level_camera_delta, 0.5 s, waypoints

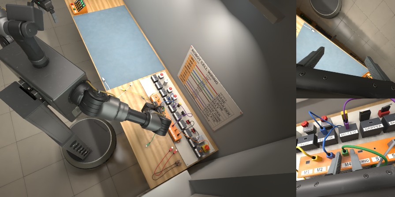R 263 1290 557, 65 68 33, 45 0 -89, 24. L -547 847 982, 0 100 0, -81 0 59, 110. Base. Camera 1360, 10 89 44, 99 -11 0

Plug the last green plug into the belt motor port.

R464458482500500500516 L500500500 B500500500
